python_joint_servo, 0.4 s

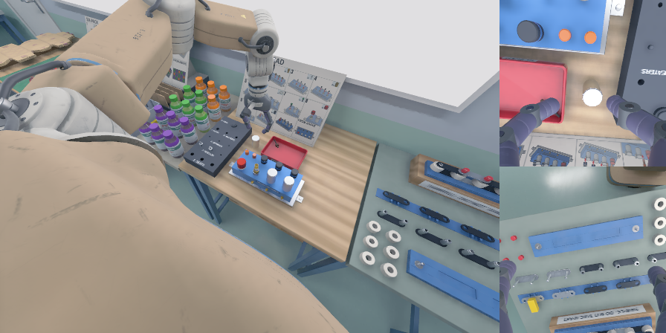R joints 133 3 137 76 52 52 102, 452 -432 275, 0 0 -100, 0 100 0, 126, tips 0 -74 146, 0 74 147. L joints 102 40 -117 76 -73 13 56, 447 383 104, -1 0 -100, -35 94 0, 46, tips 0 32 146, 0 -31 147. Torso joints 604. Base. Head 44 55. Camera 69 51 573, 41 40 -82, 70 -72 0
right.servo_j([2.314, 0.047, 2.385, 1.322, 0.910, 0.908, 1.774])
right.gripper.move(0.126)
right.move_thumb(0.000, -0.074, 0.146)
right.move_index(0.000, 0.074, 0.147)
left.servo_j([1.772, 0.701, -2.046, 1.333, -1.267, 0.231, 0.985])
left.gripper.move(0.046)
left.move_thumb(0.000, 0.032, 0.146)
left.move_index(0.000, -0.031, 0.147)
torso.move(0.604)
base.move(0.000, 0.000, 0.000)
head.move(0.769, 0.961)

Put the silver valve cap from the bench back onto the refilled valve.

left.servo_j([1.697, 0.655, -2.024, 1.123, -1.263, 0.243, 1.152])
